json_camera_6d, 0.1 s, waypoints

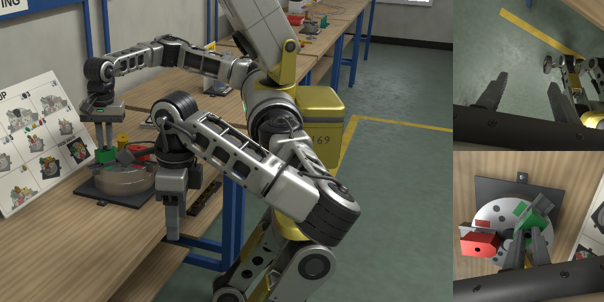R -331 -19 1386, -2 90 43, -100 -2 -2, 12. L -89 127 908, -2 90 43, 10 -42 90, 62. Base. Camera 725, 2 -90 -43
{"right": {"position": [-0.331, -0.019, 1.386], "rotation": [0.010, 0.427, -0.904, -1.000, -0.016, -0.019], "gripper": 0.012}, "left": {"position": [-0.089, 0.127, 0.908], "rotation": [-0.995, -0.064, 0.079, 0.098, -0.422, 0.901], "gripper": 0.062}, "base": [0.000, 0.000, 0.000]}

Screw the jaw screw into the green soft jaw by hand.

{"right": {"position": [-0.331, -0.019, 1.386], "rotation": [0.004, 0.427, -0.904, -1.000, -0.016, -0.013], "gripper": 0.000}, "left": {"position": [-0.089, 0.127, 0.909], "rotation": [-0.995, -0.058, 0.081, 0.099, -0.426, 0.899], "gripper": 0.062}, "base": [0.000, 0.000, 0.000]}
